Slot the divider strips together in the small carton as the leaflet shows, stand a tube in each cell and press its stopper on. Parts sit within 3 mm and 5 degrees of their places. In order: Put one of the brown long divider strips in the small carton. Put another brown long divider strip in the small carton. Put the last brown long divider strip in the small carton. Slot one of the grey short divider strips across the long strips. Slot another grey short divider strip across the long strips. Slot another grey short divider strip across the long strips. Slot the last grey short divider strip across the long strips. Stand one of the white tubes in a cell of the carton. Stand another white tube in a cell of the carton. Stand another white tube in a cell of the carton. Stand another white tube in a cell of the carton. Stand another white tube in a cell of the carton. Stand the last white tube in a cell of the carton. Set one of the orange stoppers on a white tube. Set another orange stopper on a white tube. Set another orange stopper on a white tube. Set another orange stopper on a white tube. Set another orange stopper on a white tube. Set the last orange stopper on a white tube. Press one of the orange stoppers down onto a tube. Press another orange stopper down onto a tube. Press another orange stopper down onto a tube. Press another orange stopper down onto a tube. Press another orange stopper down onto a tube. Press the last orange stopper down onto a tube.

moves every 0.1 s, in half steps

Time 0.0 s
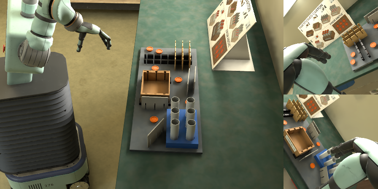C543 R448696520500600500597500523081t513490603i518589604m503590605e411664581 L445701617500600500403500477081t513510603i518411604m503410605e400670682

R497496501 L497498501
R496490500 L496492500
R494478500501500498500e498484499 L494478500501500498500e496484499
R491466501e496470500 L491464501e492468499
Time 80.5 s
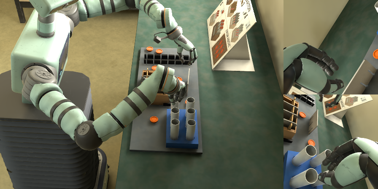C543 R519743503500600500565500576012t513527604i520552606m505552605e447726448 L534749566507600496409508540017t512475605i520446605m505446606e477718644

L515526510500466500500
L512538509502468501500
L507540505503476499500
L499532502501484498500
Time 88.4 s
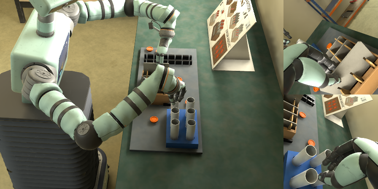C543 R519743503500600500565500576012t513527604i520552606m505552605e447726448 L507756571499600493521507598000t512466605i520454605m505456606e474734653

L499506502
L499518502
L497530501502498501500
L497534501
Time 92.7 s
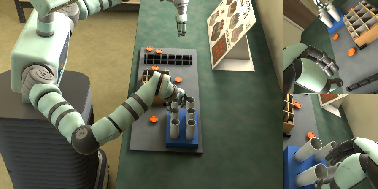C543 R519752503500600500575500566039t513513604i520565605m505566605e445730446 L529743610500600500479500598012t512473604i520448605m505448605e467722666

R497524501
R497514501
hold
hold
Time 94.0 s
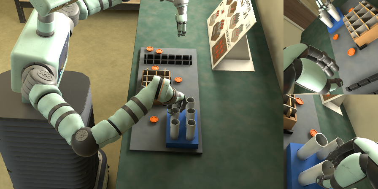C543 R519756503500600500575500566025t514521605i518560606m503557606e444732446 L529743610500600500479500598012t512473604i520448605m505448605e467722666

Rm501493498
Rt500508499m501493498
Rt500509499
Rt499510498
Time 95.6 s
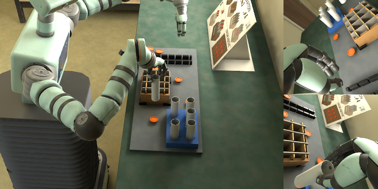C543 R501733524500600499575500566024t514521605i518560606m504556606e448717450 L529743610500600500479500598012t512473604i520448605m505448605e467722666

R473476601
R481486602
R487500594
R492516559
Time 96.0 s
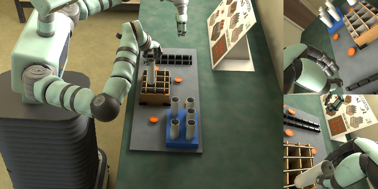C543 R497732547499600499575501566024t514521605i518560606m504556606e459712464 L529743610500600500479500598012t512473604i520448605m505448605e467722666

R496526522
R497520501
R497504497503500499500
hold
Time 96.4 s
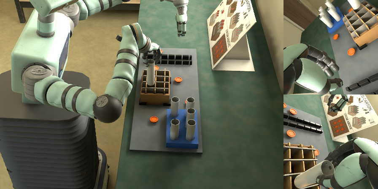C543 R497735549500600500575500566024t514521605i518560606m504556606e461714465 L529743610500600500479500598012t512473604i520448605m505448605e467722666

hold
R496502499502500501500
R497506497504500500500 L498498499
R500508496504500500500
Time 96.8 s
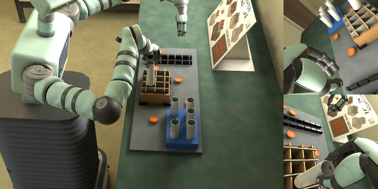C543 R497737549500600502575499566024t514521605i518560606m504556606e460715464 L529743610500600500479500598012t512473604i520448605m505448605e467722666

R499510497
R496514499
R496514500
R497508501
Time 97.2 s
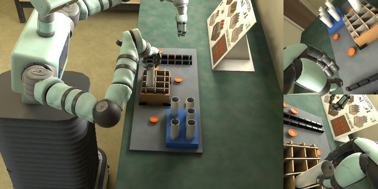C543 R497740548500600503575499566024t514521605i518560606m504556606e460718463 L529743610500600500479500598012t512473604i520448605m505448605e467722666

hold
hold
hold
R496514499
R497532497
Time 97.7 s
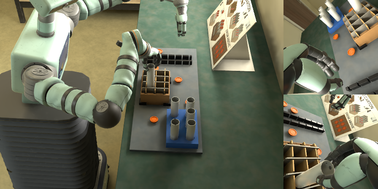C543 R497742548500600502575499566024t514521605i518560606m504556606e460719463 L529743610500600500479500598012t512473604i520448605m505448605e467722666

R499544497
R498552499
R496548499e498544499
R497536497
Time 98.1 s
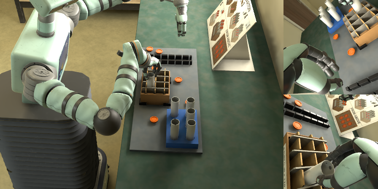C543 R497753548500600503575499566024t514521605i518560606m504556606e460727462 L530743610500600500479500598012t512473604i520448605m505448605e467722666

R496518499
hold
R498498499
hold
Rt497493500i500503500m500504500
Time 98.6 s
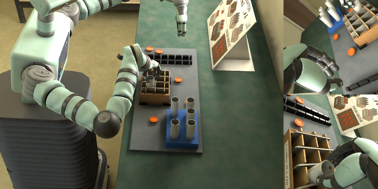C543 R497755548500600503575499566024t514521605i518560606m504556606e459729462 L529743610500600500479500598012t512473604i520448605m505448605e467722666

Rt497491499i500505500m500504499
Rt498490500i500505500
R497498501i500502500m500504500
Rt499500500m500504501
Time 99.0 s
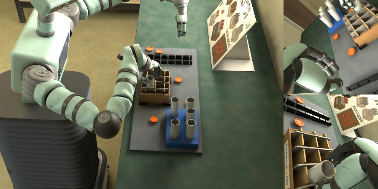C543 R497756548500600503575499566037t511513605i519564606m504560605e459729462 L530743610500600500479500598012t512473604i520448605m505448605e467722666

Rt500503499i499499499m500503500
hold
Rt500503500
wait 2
R498482499t502498500i502502500m502502500
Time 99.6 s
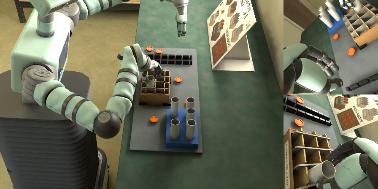C543 R497756548500600503575499566035t511516605i518563605m504563605e459729462 L529743610500600500479500598012t512473604i520448605m505448605e467722666

R500466496
R508452486i502502500m501502500
R520442471
R536454447498498499500
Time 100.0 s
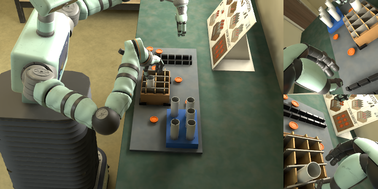C543 R499746545500600502575499566039t513513604i520565605m505565605e459723461 L529743610500600500479500598012t512473604i520448605m505448605e467722666

R549474429
R557490421498500499500
R559498420
R557510421
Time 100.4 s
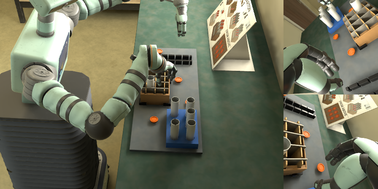C543 R512743528500600502575499567040t513513604i520566605m505566605e454724455 L530743610500600500479500598012t512473604i520448605m505448605e467722666

R549522429496500499500
R533536453
R515546478
R503544493
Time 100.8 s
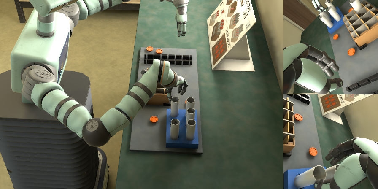C543 R520752517500600500574500567040t513513604i520566605m505566605e452729453 L530743610500600500479500598012t512473604i520448605m505448605e467722666

R498532499
R497514501
R497502501
hold
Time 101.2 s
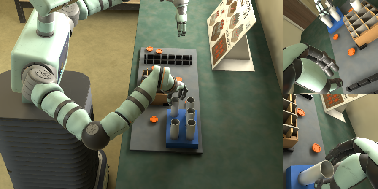C543 R520756517500600500575500567040t513513604i520566605m505566605e451732453 L529743610500600500479500598012t512473604i520448605m505448605e467722666

hold
Rt501508500i498497501m498496501
hold
Rt501508500i499496500m499496500
Ri499494500m500495500
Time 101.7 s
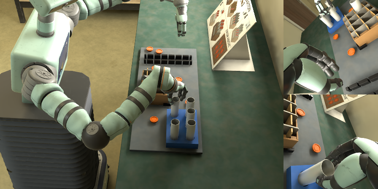C543 R520756517500600500575500567028t514521605i518562606m503561606e451732453 L529743610500600500479500598012t512473604i520448605m505448605e467722666

Ri500494499m500495499
Rt500503500i500494499m500495499
Rt500505500i500493499
Rt500507499m500498500
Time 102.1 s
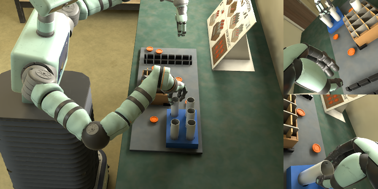C543 R520756517500600500575500567025t514520605i518559606m504557605e452732453 L529743610500600500479500598012t512473604i520448605m505448605e467722666

Rm500497500
Rt500507499m500496500
hold
hold
R498482499
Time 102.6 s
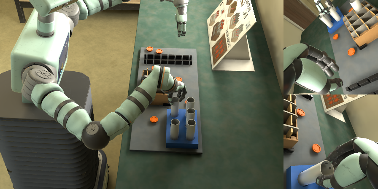C543 R520756517500600500575500567024t513520605i518558606m503556606e452732453 L529743610500600500479500598012t512473604i520448605m505448605e467722666

R498466499
R498452499
R497442503
R491440524
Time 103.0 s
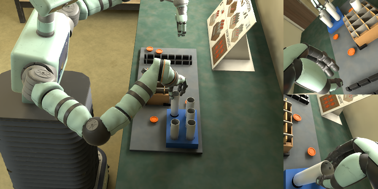C543 R520747517500600500574500567024t513520605i518558606m503556606e453726454 L529743610500600500479500598012t512473604i520448605m505448605e467722666

R484440547
R478448573
R473458590500502500500e538478551
R470466598
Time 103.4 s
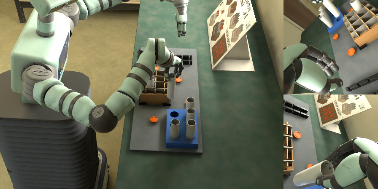C543 R516736532500600500575500566024t513520605i518558606m503556606e459719461 L529743610500600500479500598012t512473604i520448605m505448605e467722666

R468470599
R459470598
R450474588
R436488559
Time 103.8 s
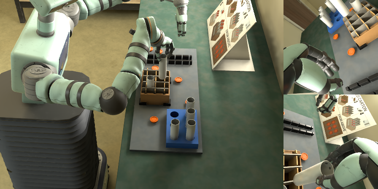C543 R508730554500600499575500566024t513520605i518558606m503556606e465712474 L530743610500600500479500598012t512473604i520448605m505448605e467722666

R428504530502500501500
R450520508
R479528498
R497520497
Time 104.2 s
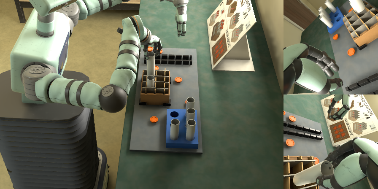C543 R497734558500600500575500566024t513520605i518558606m503556606e465712473 L529743610500600500479500598012t512473604i520448605m505448605e467722666

hold
hold
hold
hold
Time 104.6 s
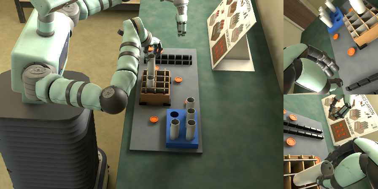C543 R498735558500600500575500566024t513520605i518558606m503556606e465713473 L529743610500600500479500598012t512473604i520448605m505448605e467722666

hold
hold
R497498497
hold
hold
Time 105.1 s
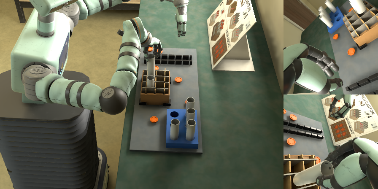C543 R498736558500600500575500566024t513520605i518558606m503556606e465713473 L530743610500600500479500598012t512473604i520448605m505448605e467722666

hold
R498496499496500499500
R498496499494500498500
R497500501
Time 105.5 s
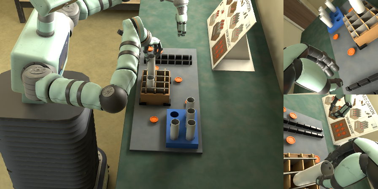C543 R498736558500600498575501566024t513520605i518558606m503556606e465712473 L529743610500600500479500598012t512473604i520448605m505448605e467722666

R497504501
R498508499
R498510499
R496514499
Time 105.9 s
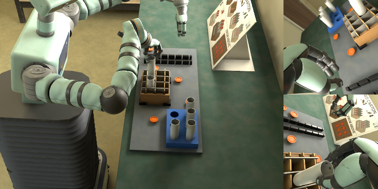C543 R498738558500600498575501566024t513520605i518558606m503556606e465713473 L529743610500600500479500598012t512473604i520448605m505448605e467722666

R496514499
R498508499
hold
hold
hold
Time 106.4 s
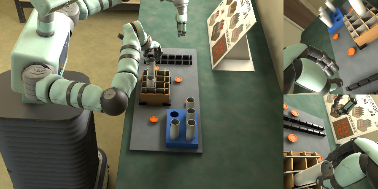C543 R498740558500600498575501566024t513520605i518558606m503556606e465715473 L529743610500600500479500598012t512473604i520448605m505448605e467722666

R497514497
R497532497
R496544499
R496552499497500501500
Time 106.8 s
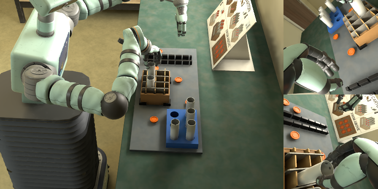C543 R498747558500600498575501566024t513520605i518558606m503556606e465719472 L529743610500600500479500598012t512473604i520448605m505448605e467722666

R496548499e503542499
R498536499
R499518497
hold
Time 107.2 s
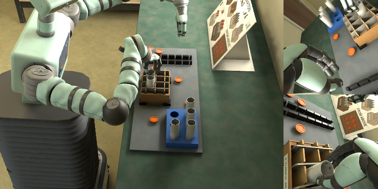C543 R498755558500600496575502566024t513520605i518558606m503555606e466725472 L530743610500600500479500598012t512473604i520448605m505448605e467722666

hold
hold
Rt498492500i500504500m500504500
Ri500505500m500504499
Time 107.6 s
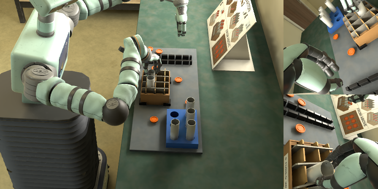C543 R498755557500600496575502566028t512517606i518560606m503557606e466725472 L529743610500600500479500598012t512473604i520448605m505448605e467722666

Rt499491499
Rt499494499i500503500m500504500
Rt500500499m500504500
Rt500503499i499500499
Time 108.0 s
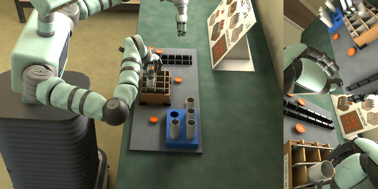C543 R498755558500600496575502566038t512512604i518563606m503562605e466725472 L529743610500600500479500598012t512473604i520448605m505448605e467722666

Rt500504500m500502500
Rt500503500
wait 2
R496482499t501498500i503503500m502503500
R500464496
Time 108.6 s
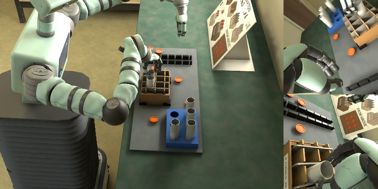C543 R498755557500600496575503566036t512515604i518563605m503563605e466724472 L530743610500600500479500598012t512473604i520448605m505448605e467722666

R513450484i502502500
R528442466503500499500
R545456445
R561476427
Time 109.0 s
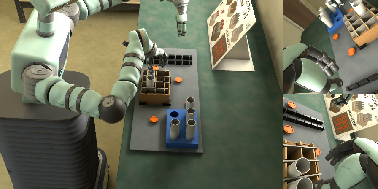C543 R503745552500600497575501566040t513513604i520566605m505566605e463719468 L529743610500600500479500598012t512473604i520448605m505448605e467722666

R568490419502500501500
R568498419
R567498421501500498500
R567498423501500498500
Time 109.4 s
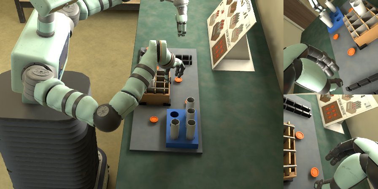C543 R520743533500600499575501566040t513513604i520566605m505566605e460723462 L530743610500600500479500598012t512473604i520448605m505448605e467722666

R565508422503500499500
R561518427
R543538450
R523550475
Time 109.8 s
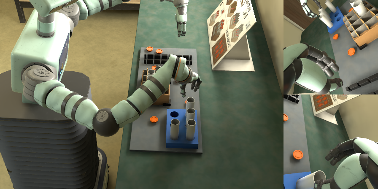C543 R533748518499600501575500567040t513513604i520566605m505566605e459727462 L530743610500600500479500598012t512473604i520448605m505448605e467722666

R508546490
R499534497
R496516500
hold
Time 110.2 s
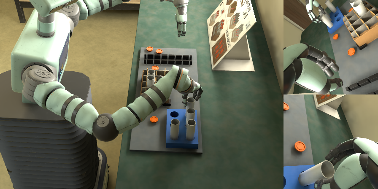C543 R534756516500600500575500566040t513513604i520566605m505566605e459732461 L529743610500600500479500598012t512473604i520448605m505448605e467722666

R497498501
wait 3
R497496501
R497496503
hold
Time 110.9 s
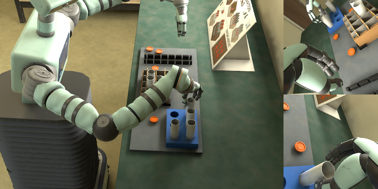C543 R534756517500600500575500566040t513513604i520566605m505566605e459732461 L529743610500600500479500598012t512473604i520448605m505448605e467722666

hold
hold
Rt501508500i498497501m498496501
hold
Rt501508500i499496500m498496500
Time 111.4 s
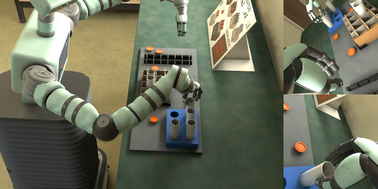C543 R534756517500600500575500566031t514519605i518563606m504563606e459732461 L529743610500600500479500598012t512473604i520448605m505448605e467722666

Ri499495500m500495500
Rt500503500i500495500m500494499
Ri500495500
Rt500504500i500494499m500494499
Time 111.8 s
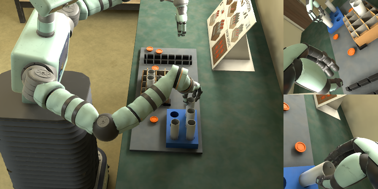C543 R534756517500600500575500566025t514520605i518559606m503558606e459732461 L529743610500600500479500598012t512473604i520448605m505448605e467722666

Rt500507499i499494499m500494499
Rt500508499m500494498
Rm500493498
Rt500509498m501493497
